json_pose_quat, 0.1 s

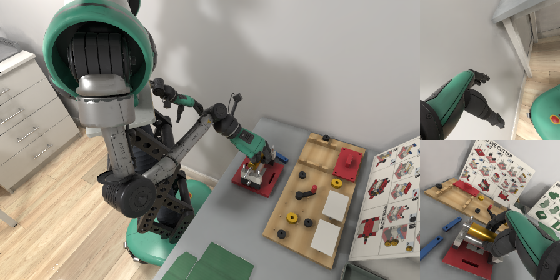R 356 -192 889, 20 4 -98, 68 -73 11, 24, tips 14 27 124, 23 67 126, 6 67 125, -10 43 56, -22 42 51. L 185 246 744, 0 0 -100, -100 0 0, 96, tips 15 12 123, 21 -106 124, 4 -106 125, -13 -107 122, -28 -104 102. Base. Camera 126 -722 1579, 10 69 -72, 97 -24 -9
{"right": {"position": [0.356, -0.192, 0.889], "rotation": [0.018, 0.924, 0.369, 0.099], "gripper": 0.024, "thumb": [0.014, 0.027, 0.124], "index": [0.023, 0.067, 0.126], "middle": [0.006, 0.067, 0.125], "ring": [-0.010, 0.043, 0.056], "little": [-0.022, 0.042, 0.051]}, "left": {"position": [0.185, 0.246, 0.744], "rotation": [0.001, -0.707, 0.708, 0.001], "gripper": 0.096, "thumb": [0.015, 0.012, 0.123], "index": [0.021, -0.106, 0.124], "middle": [0.004, -0.106, 0.125], "ring": [-0.013, -0.107, 0.122], "little": [-0.028, -0.104, 0.102]}, "base": [0.000, 0.000, 0.000]}

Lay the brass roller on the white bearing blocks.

{"right": {"position": [0.355, -0.191, 0.888], "rotation": [0.019, 0.924, 0.368, 0.100], "gripper": 0.009, "thumb": [0.018, 0.059, 0.112], "index": [0.021, 0.049, 0.120], "middle": [0.005, 0.052, 0.119], "ring": [-0.010, 0.044, 0.055], "little": [-0.021, 0.042, 0.051]}, "left": {"position": [0.185, 0.247, 0.744]}}
